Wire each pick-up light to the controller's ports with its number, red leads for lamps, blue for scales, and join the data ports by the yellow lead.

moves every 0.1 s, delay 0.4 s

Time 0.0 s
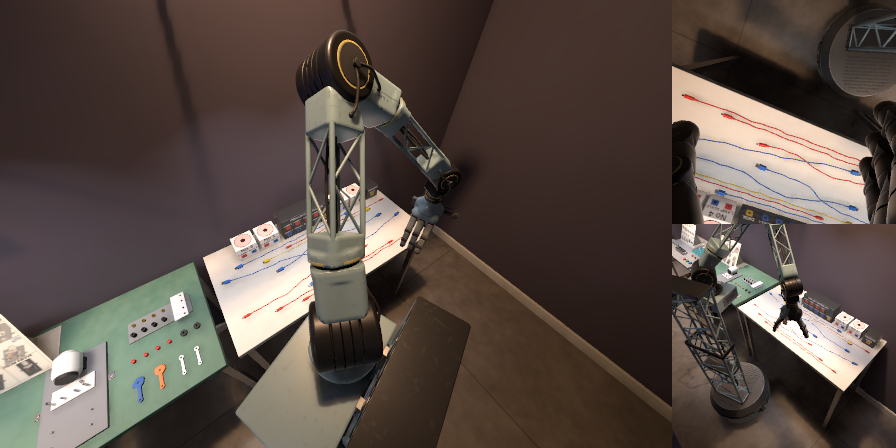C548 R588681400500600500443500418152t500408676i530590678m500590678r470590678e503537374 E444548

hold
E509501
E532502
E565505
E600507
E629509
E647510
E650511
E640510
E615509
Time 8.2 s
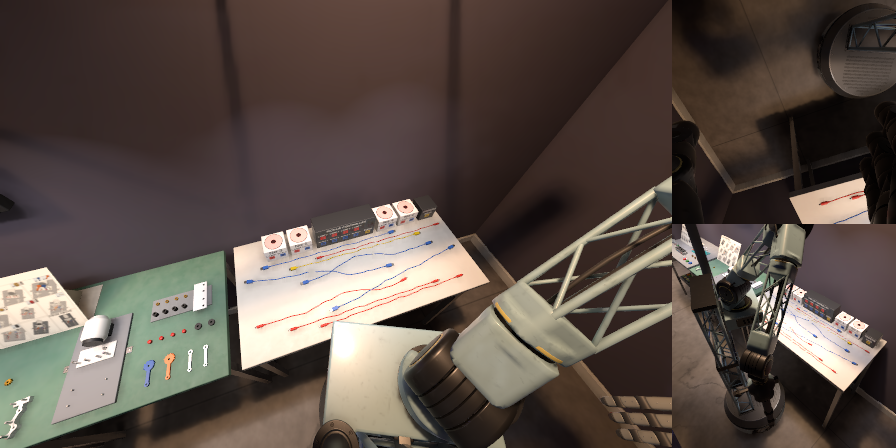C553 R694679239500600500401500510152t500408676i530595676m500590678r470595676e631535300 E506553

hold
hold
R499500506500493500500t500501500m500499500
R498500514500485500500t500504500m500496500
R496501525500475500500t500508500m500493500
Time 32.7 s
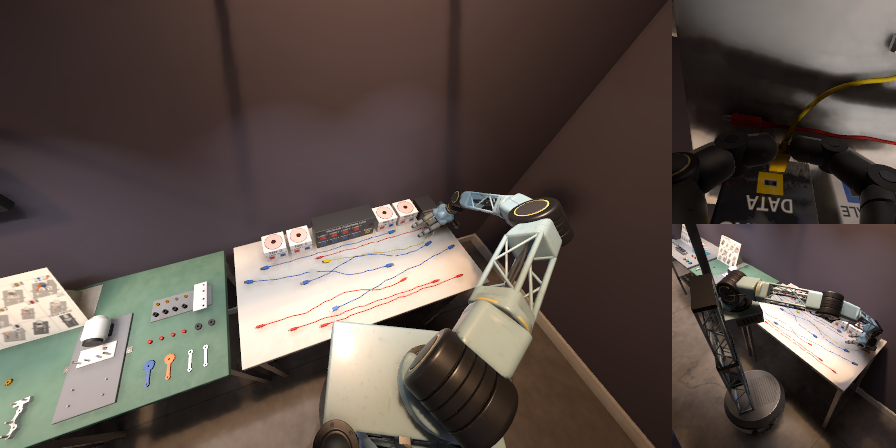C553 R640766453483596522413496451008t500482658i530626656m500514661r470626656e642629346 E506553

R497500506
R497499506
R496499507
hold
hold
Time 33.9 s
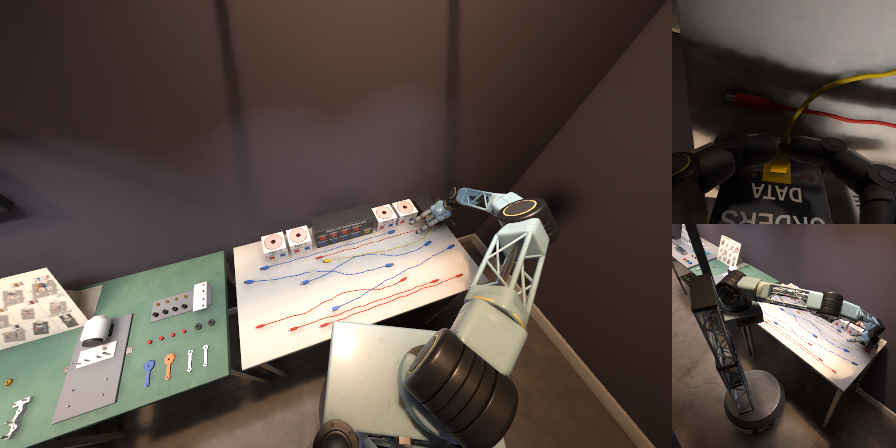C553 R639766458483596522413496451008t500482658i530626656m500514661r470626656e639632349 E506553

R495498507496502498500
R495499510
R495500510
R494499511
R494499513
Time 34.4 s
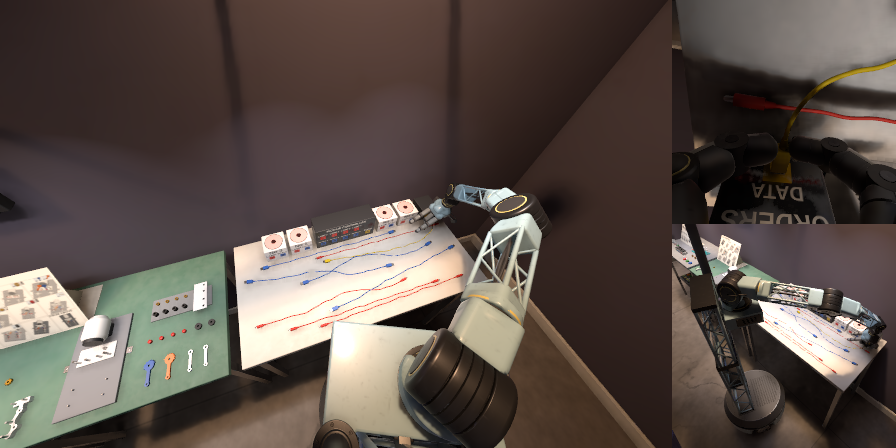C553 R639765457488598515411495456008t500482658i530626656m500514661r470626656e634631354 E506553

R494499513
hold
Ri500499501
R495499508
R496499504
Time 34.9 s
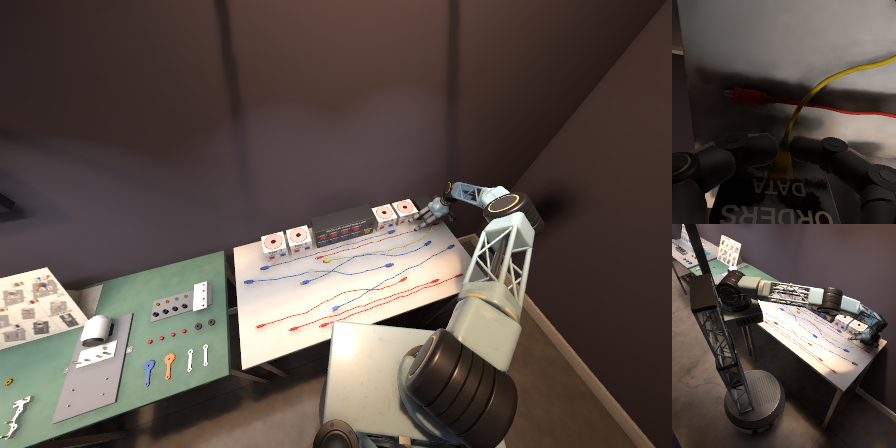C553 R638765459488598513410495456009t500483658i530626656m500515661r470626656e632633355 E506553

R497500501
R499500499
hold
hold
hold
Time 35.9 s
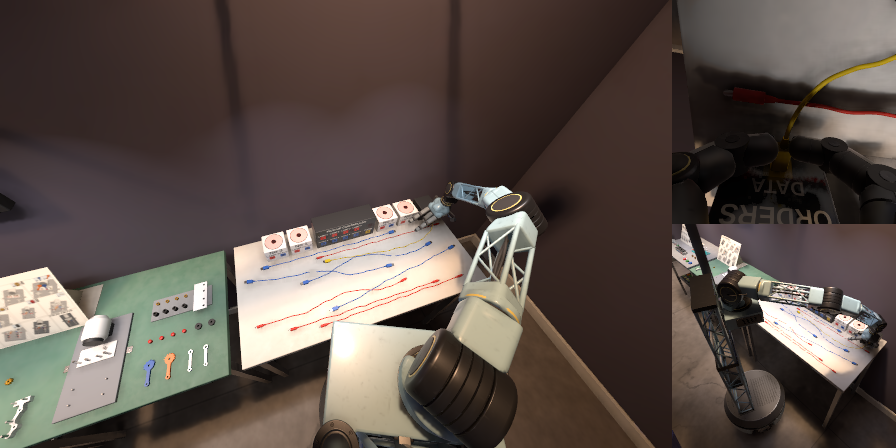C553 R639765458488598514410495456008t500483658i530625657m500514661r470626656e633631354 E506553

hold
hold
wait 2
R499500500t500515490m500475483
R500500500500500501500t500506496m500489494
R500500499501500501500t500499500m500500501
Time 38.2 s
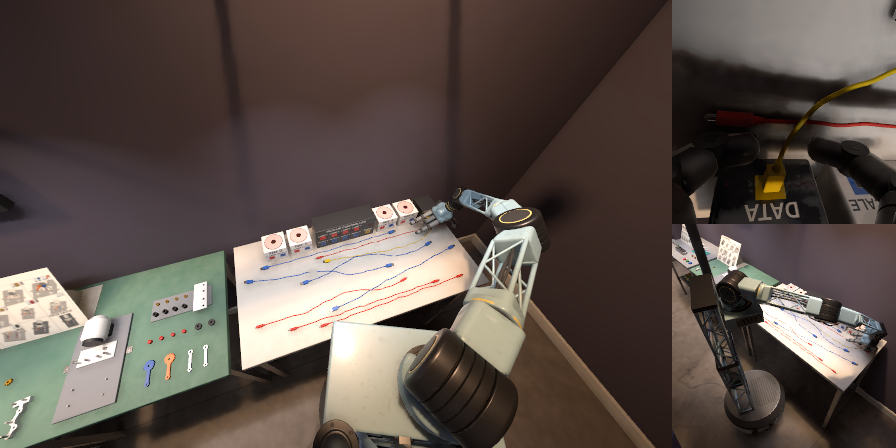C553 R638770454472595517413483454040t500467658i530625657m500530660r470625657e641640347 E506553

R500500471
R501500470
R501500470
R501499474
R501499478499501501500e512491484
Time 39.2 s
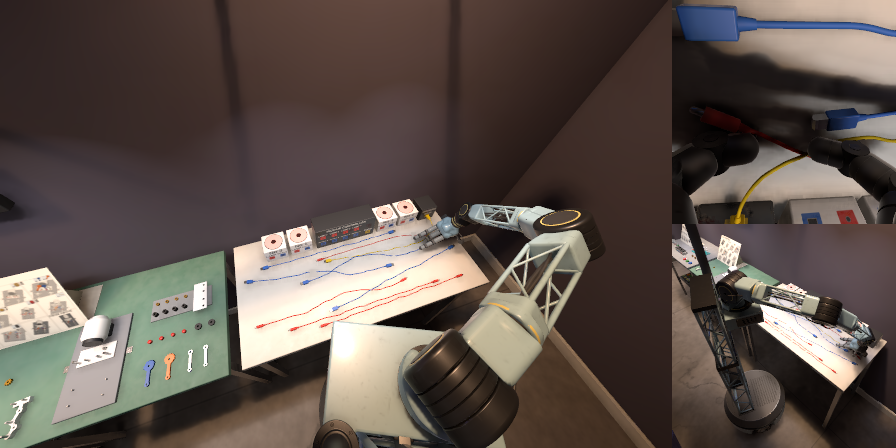C553 R639770429473595517412483456040t500467658i530625657m500531660r470625657e656624331 E506553

R501487497499526498500
R502487496499526498500
R502486496499526498500
R502487496498526499500
R503487496498526499500
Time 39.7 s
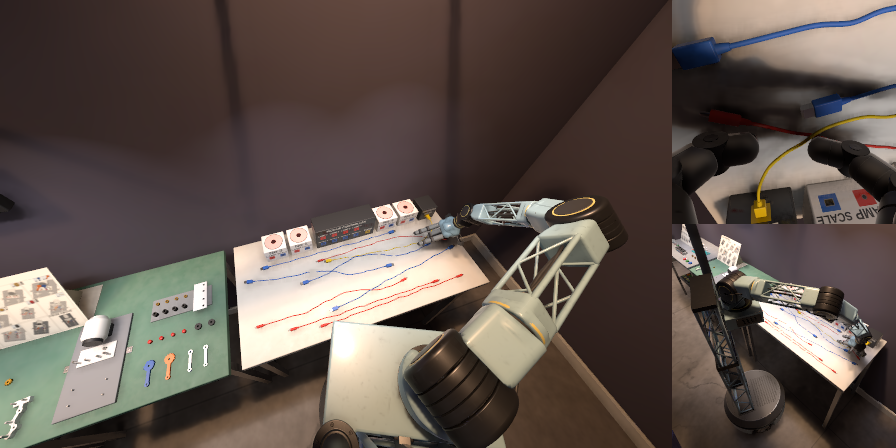C553 R639763428481595524403485484041t500467658i530625657m500531660r470625657e651607335 E506553

R503488496498526498500
R503487497498526498500
R503487497498527498500
R505487496497527499500
R505488495497526499500
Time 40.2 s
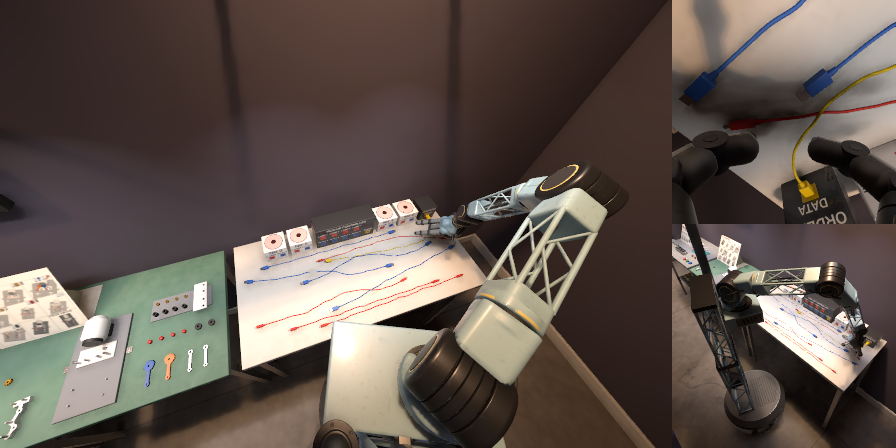C553 R641757425495596527406486530041t500467658i530625657m500531660r470625657e636591345 E506553

R506489496497526499500
R507490497497526499500
R508492497497526499500
R509498500497526500500
R509504502497527500500
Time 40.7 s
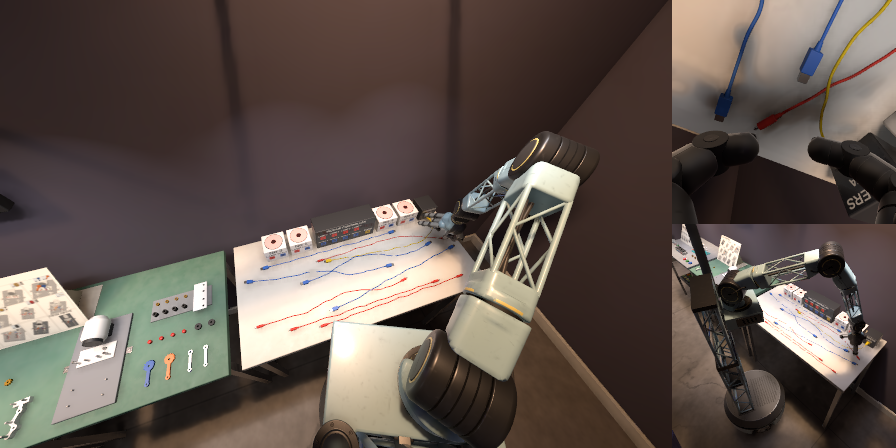C553 R644751423508597523429490570041t500467658i530625657m500531660r470625657e617581355 E506553

R507509505497527500500
R504510506498526500500
R503511506498526500500
R503513506498525501500
R502520509498522501500
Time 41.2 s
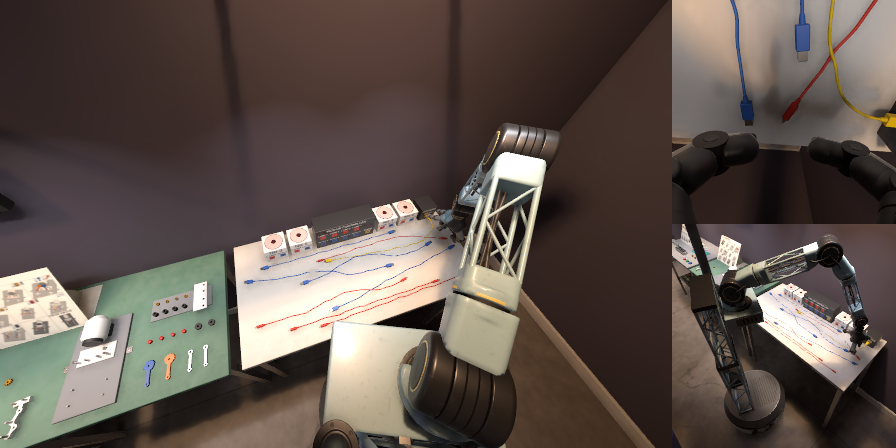C553 R649749423516598512469493595041t500467658i530625657m500531660r470625657e603584363 E506553

R501526512499517501500e486538515
R499529512499510500500e490537512
R498526511e496530507
R500516506e500516502
Re499506501
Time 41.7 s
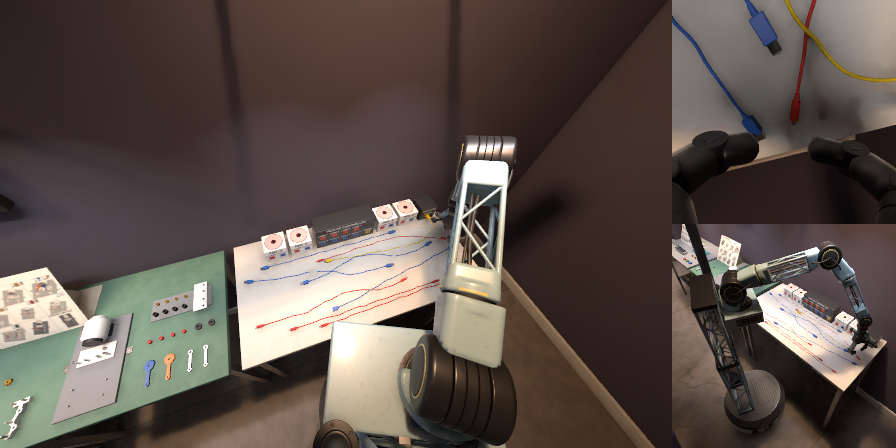C553 R650757426517599501511497599041t500467658i530625657m500531660r470625657e595598371 E506553

hold
R499500499
hold
R500501500t500506500m500496500
R499502500500502500500t500507500m500495500
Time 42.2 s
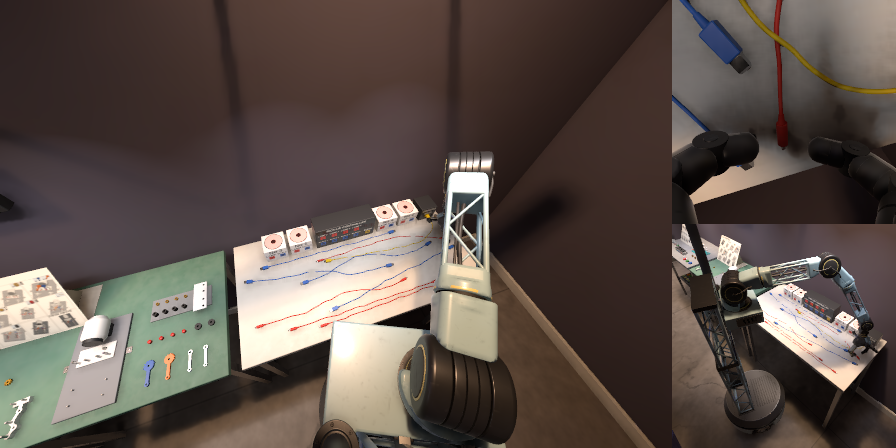C553 R650765430517599500517497599041t500467658i530625657m500531660r470625657e593607373 E506553

R499503500500504500500m500495500
R499504500500504500500m500495500
R500504500500504500500t500502500m500495500
R499504500500504500500t500502500m500495500
R499504500t500503500
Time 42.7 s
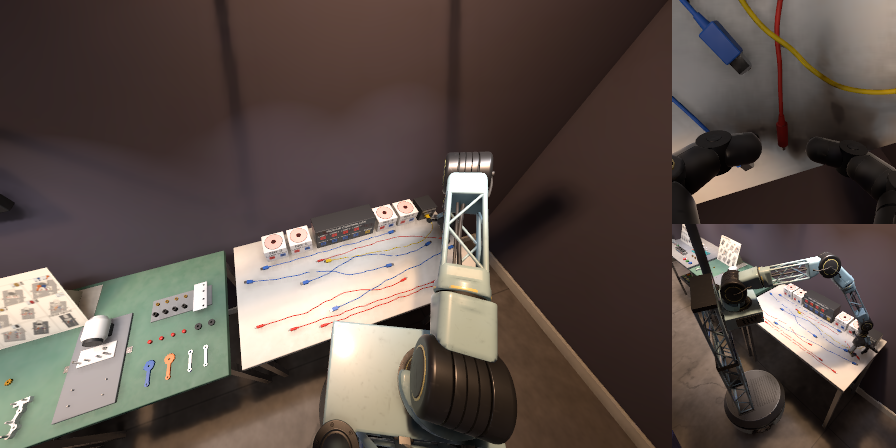C553 R650766430517599499519497598031t500472658i530625657m500526660r470625657e593608373 E506553

R499505500t500503500
R500505500t500501499m500497499r500499500
R500506500t500503498i500497503m500493497r500497503
R500506500t500502500i500500499m500501500r500500499
R500506500i500500499m500502501
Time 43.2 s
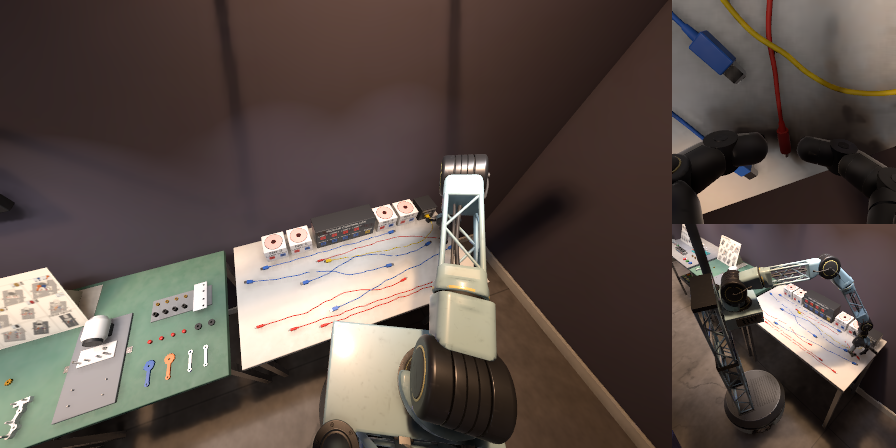C553 R650768430517599498524498597022t500475658i530625657m500521660r470625657e592610374 E506553

R501505500i500502498
R500506500r500503497
R500506500r500503497
R500506500r500503497
R500504500
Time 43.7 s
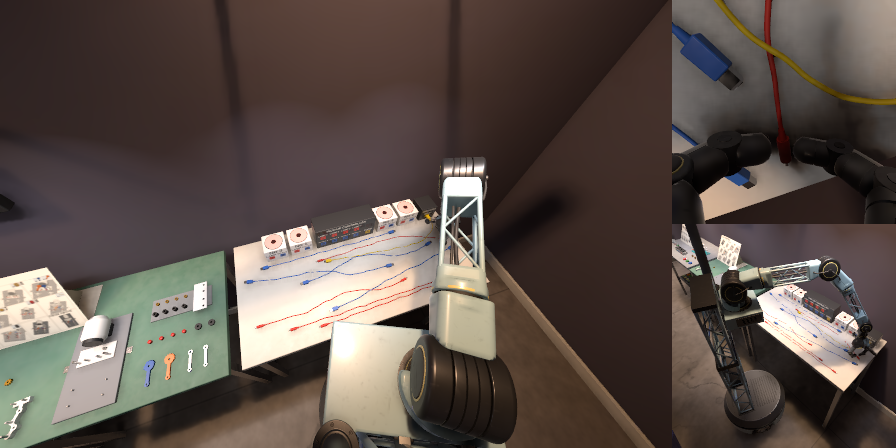C553 R650771430517599498524498597019t500478658i530623657m500519660r470621661e593613374 E506553

Rr500506495
R500500500t500499501
Rr500505496
Rr500503497
hold
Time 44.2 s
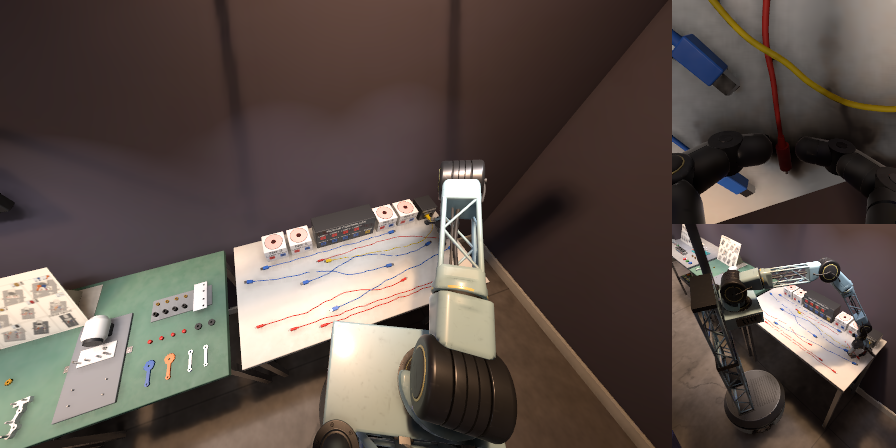C553 R650773430517599498524497597019t500478657i530625657m500520660r470618663e593615374 E506553

hold
hold
R501502499t500503501m500497500
R502503499t500505500m500495500
R502503500
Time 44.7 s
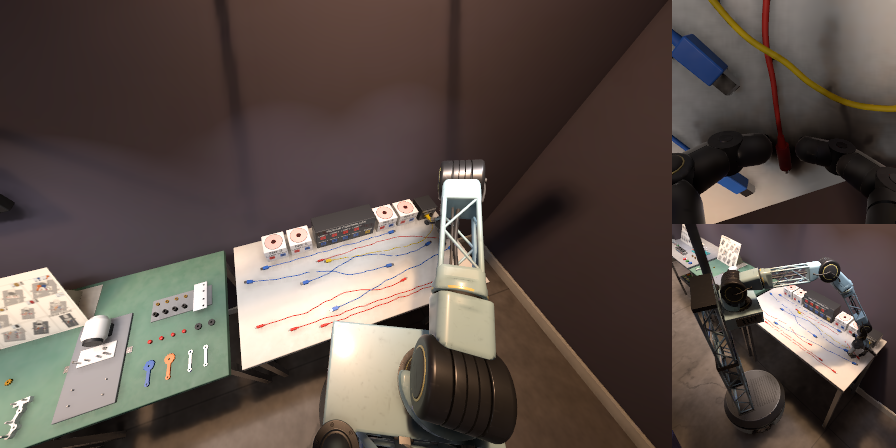C553 R650773430517599498524497597019t500478658i530625657m500520660r470624657e593614374 E506553

R502503500m500495500
R501503500t500502501m500496501
Rt500502501m500496501
R500504499t500501499i500499501m500496498r500499501
Rt500507495i500494505m500486491r500494505
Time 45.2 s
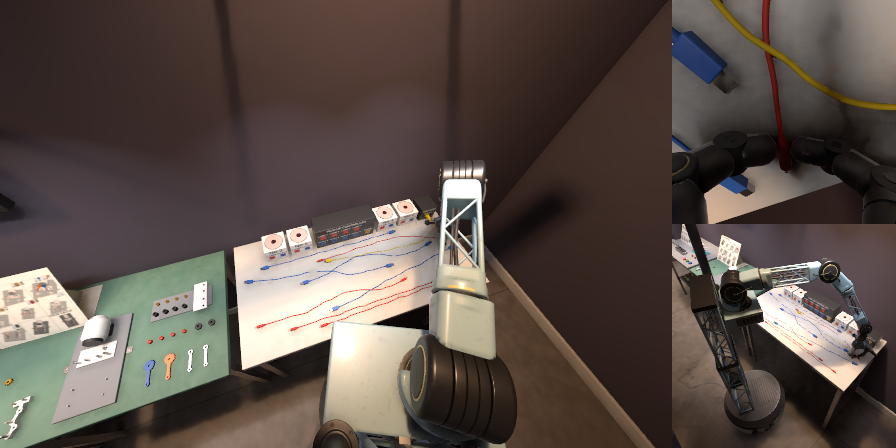C553 R650773430517599498524498597008t500483657i530625657m500514659r470625657e593615374 E506553

Rt500513492i500493506m500477484r500493506
Rt500515492i500493506m500475483r500492506
Rt500516492i500492506m500474483r500492506
Rr500492506
R500503499i500492506r500492505
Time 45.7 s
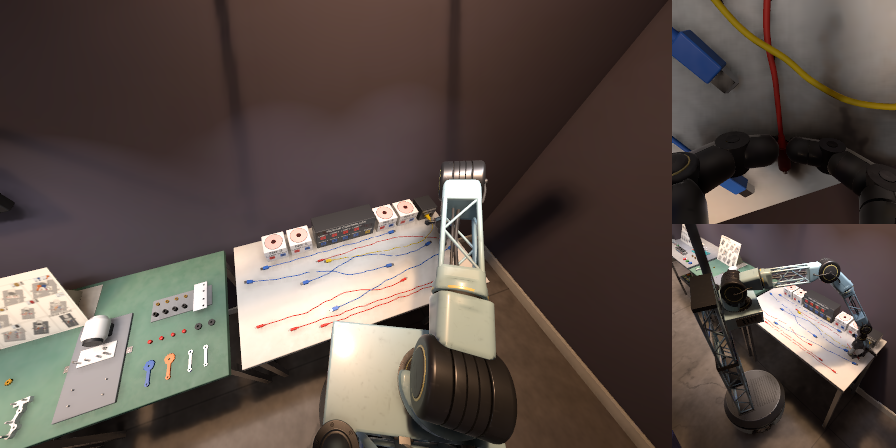C553 R650774430517599499524497597004t500484655i530623658m500511658r470620661e594615374 E506553

Ri500507494r500513490
Ri500508493
Ri500509491r500513490
Ri500504496m500474482r500505496
Ri500500501
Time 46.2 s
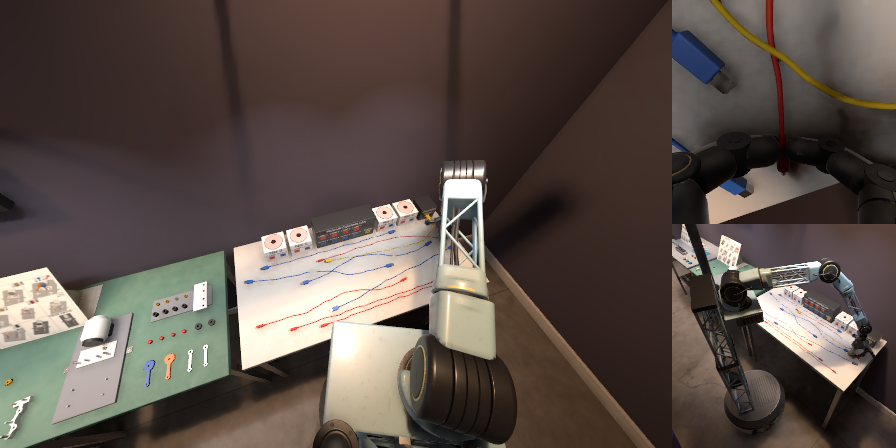C553 R650774430517599500524496597003t500485656i530621660m500511659r470612666e594614374 E506553

Ri500497503
hold
hold
hold
hold
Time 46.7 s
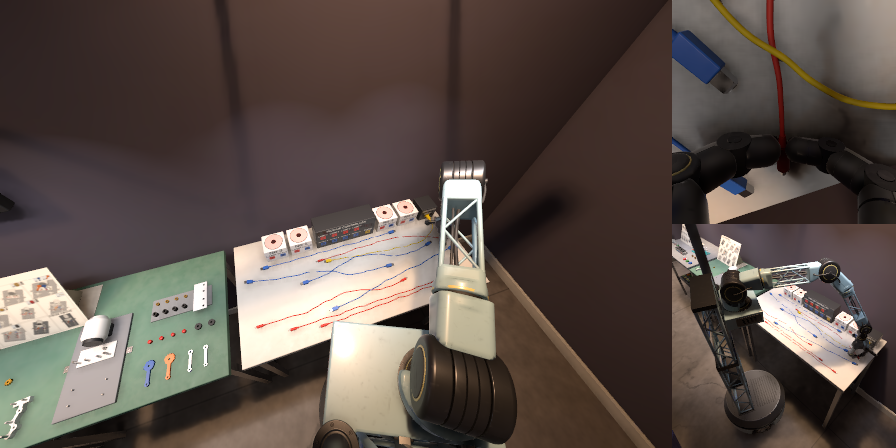C553 R650774430517599499524497597003t500485656i530628653m500511659r470625657e594615374 E506553

R502494491
R504485482500499500500
R502477475502492500500
R497477473504484500500
R492482476506478500500
R490488480506475501500
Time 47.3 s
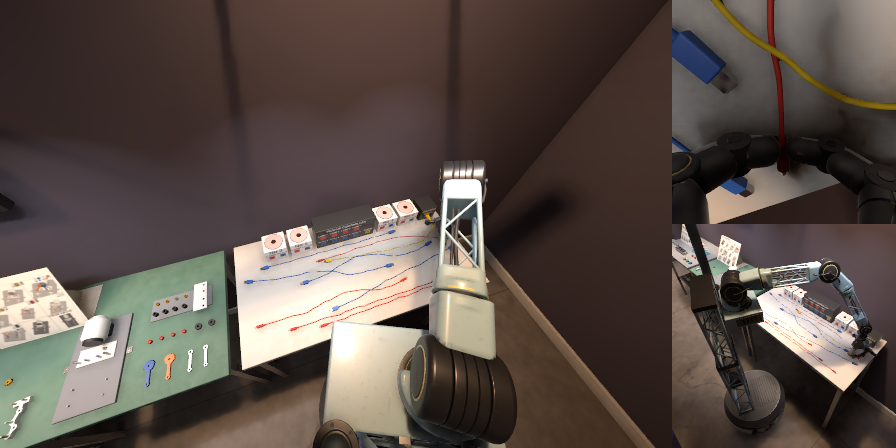C553 R651772427517598499524497597003t500485656i530623659m500511659r470625657e594611373 E506553

R488491484506473502500
R486492485506472503500
R484494487507472504500
R482495489507473505500
R481497491506473505500
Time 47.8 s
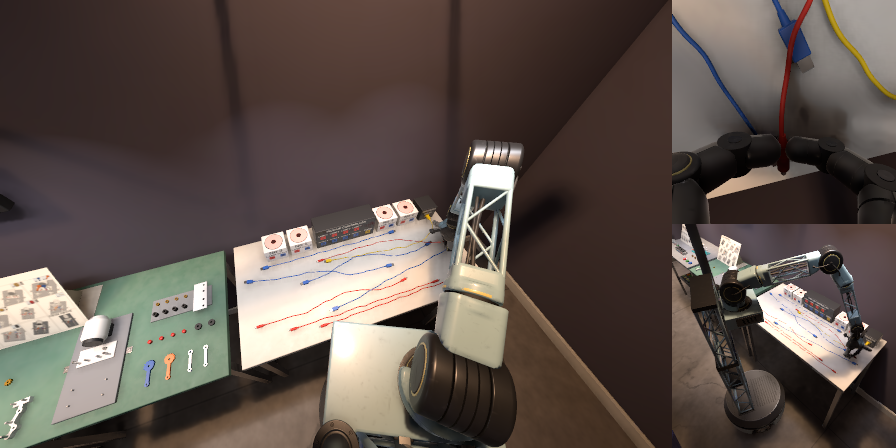C553 R648763417515598513492489599003t500485656i530622659m500511659r470624657e608591364 E506553

R480497493505472506500
R479498496505472506500
R480499498505473507500
R479500501504473508500
R480501503503473508500
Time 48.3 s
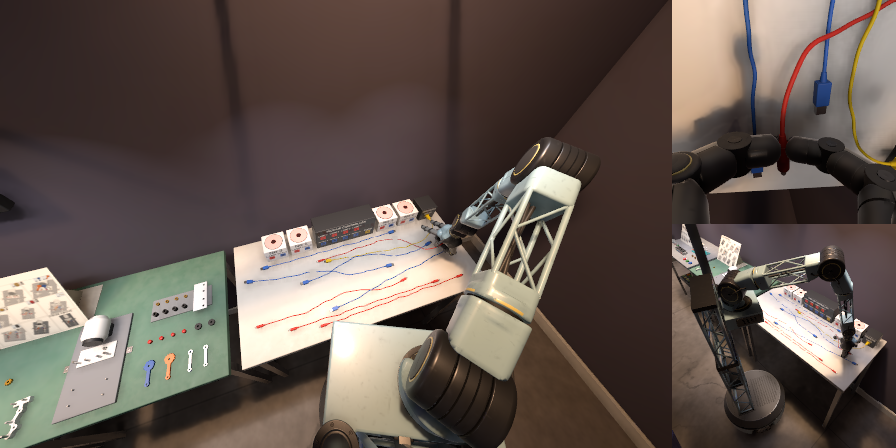C553 R637760411498596528444476579003t500485656i530622659m500511659r470624657e632587347 E506553

R480501505503472508500
R481502506502472509500
R482502508501472509500
R482503510501473509500
R482503512500473508500
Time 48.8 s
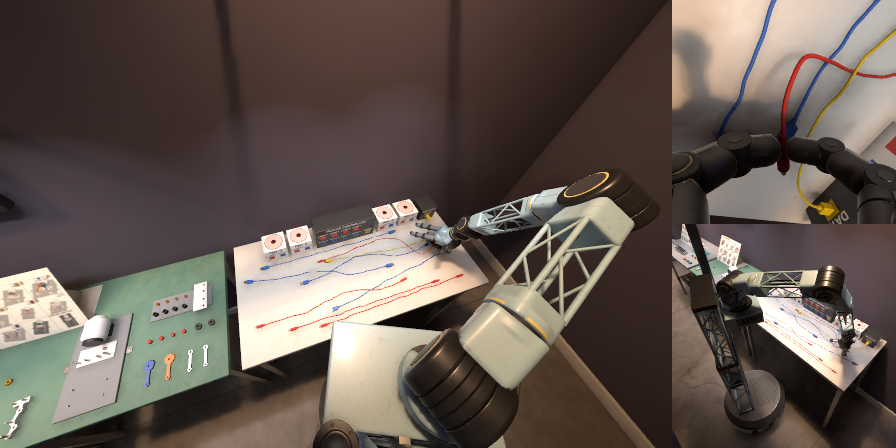C553 R627759412477593528419465548003t500485656i530622659m500511659r470624657e654599329 E506553

R482503514499473508500
R480503520498473508500
R476505526498475507500
R472509537499484505500
R469513546499493502500
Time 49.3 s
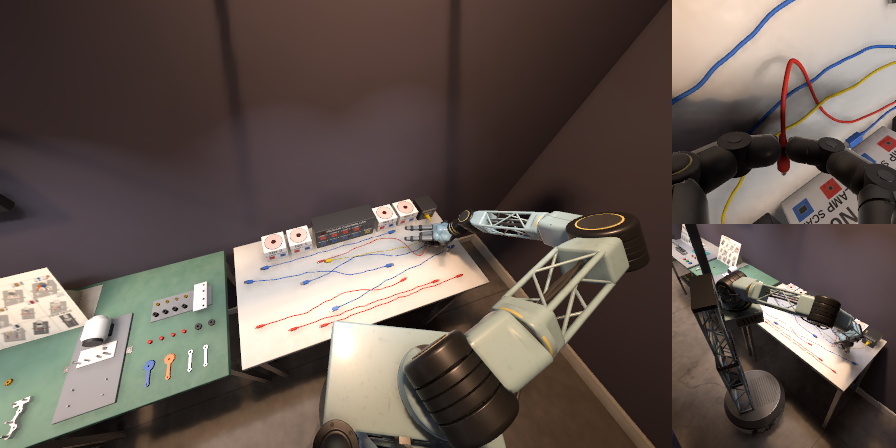C553 R617760416454588513412453505003t500485656i530622659m500512659r470624657e661622324 E506553

R475515542
R483513533
R494509517
R498503506
hold
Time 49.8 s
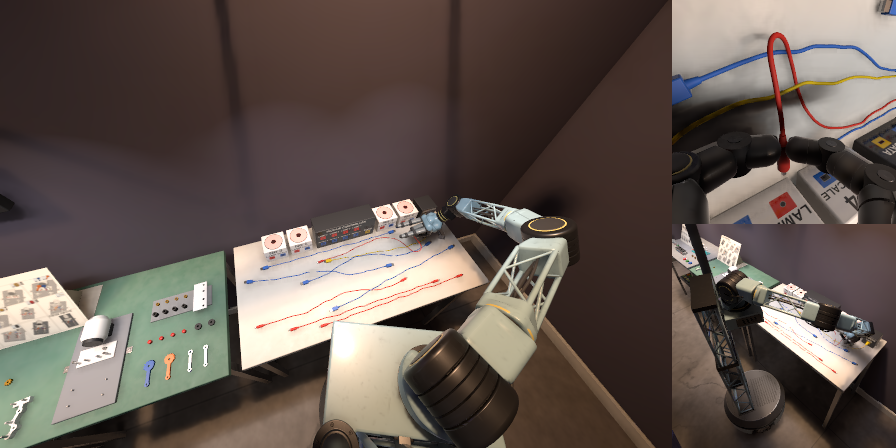C553 R604764433445583496419445480003t500485656i530622659m500512659r470624657e645640342 E506553

hold
hold
R500499502
R500498505
R500497506499499499500
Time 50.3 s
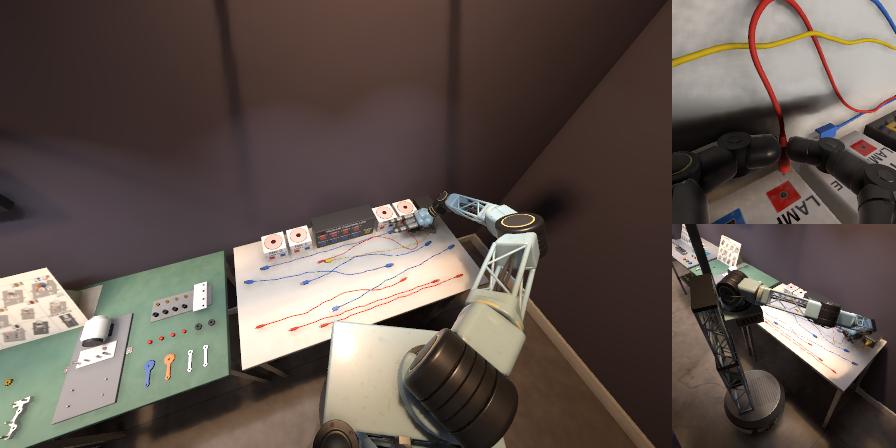C553 R602767439445584496418446481003t500485656i530622659m500512659r470624657e641643346 E506553

R500497506
R500497508
R499498508499500500500
R499499508
R498500507
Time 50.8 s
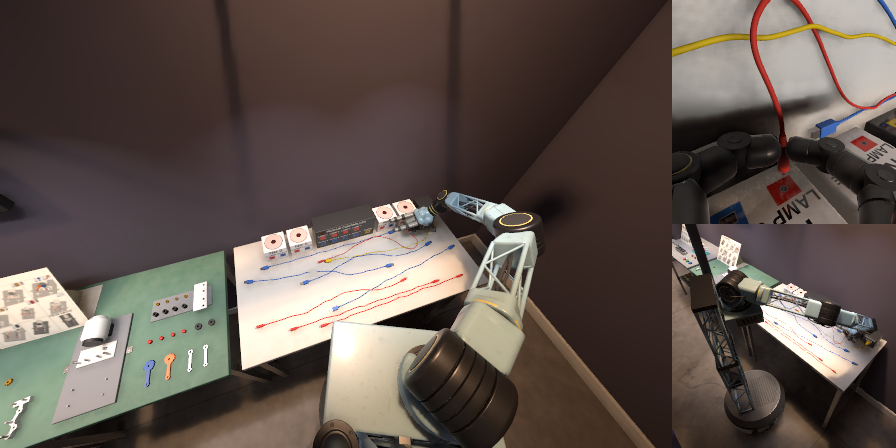C553 R602766441446584495418446481003t500485656i530622659m500512659r470624657e639643347 E506553

R498499506
R497499505
R498500505
R498500504
R499499504
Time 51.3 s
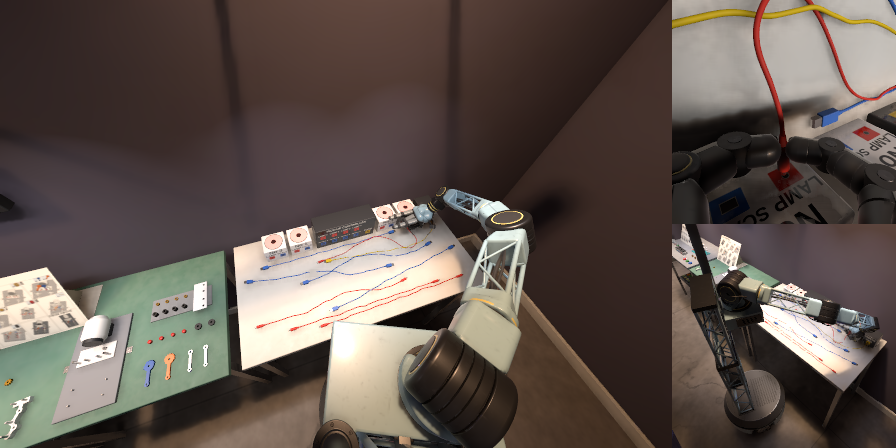C553 R601765444446584494418446481003t500485656i530622659m500512659r470624657e636645350 E506553

hold
hold
R500500502
hold
hold
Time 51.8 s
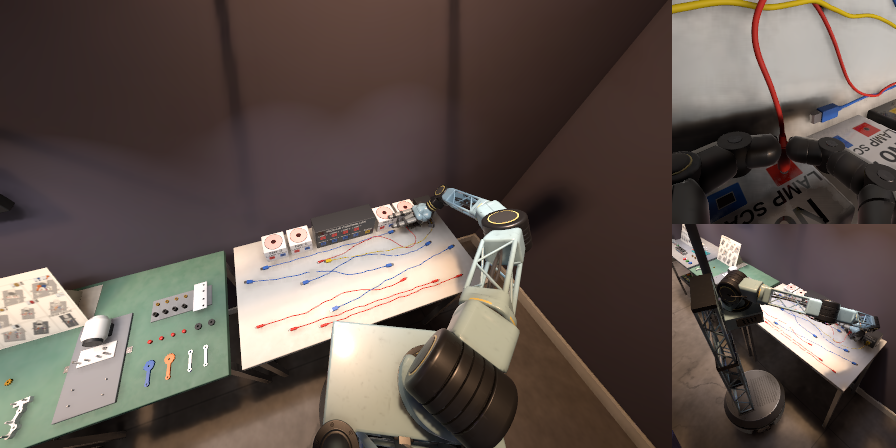C553 R601765446446584494418446481003t500485656i530622659m500512660r470624657e634646351 E506553

R499499504
R498499506
R497499508
R497499509
R497499510
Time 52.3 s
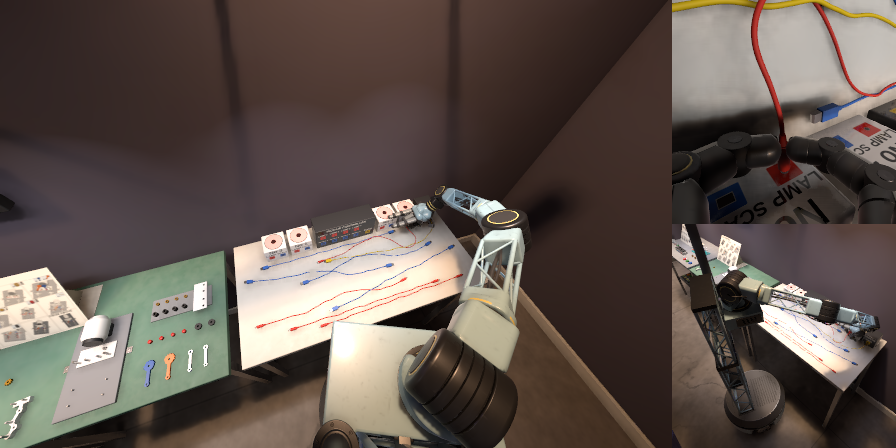C553 R601765446446584494418446481003t500485656i530622659m500512660r470624657e634646351 E506553

R497500509
R497499509
R497499510
hold
R499499507
